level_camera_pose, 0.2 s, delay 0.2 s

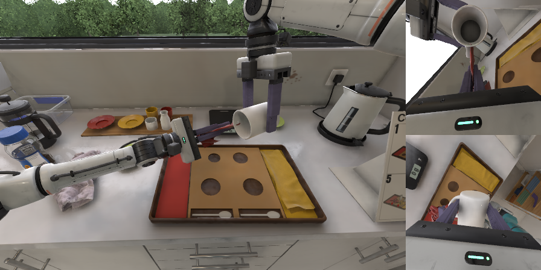R 154 247 361, 12 96 -23, 41 -26 -87, 76. L 75 304 419, 89 -1 45, 31 75 -59, 4. Base. Head -3 39. Camera 465, 0 63 78, 100 0 0
R539562340512596477541474413076 L519576355589499545531575441004 B500500500 E500500

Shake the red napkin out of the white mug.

R541559339513596475542472414037 L513581358588501547531574441002
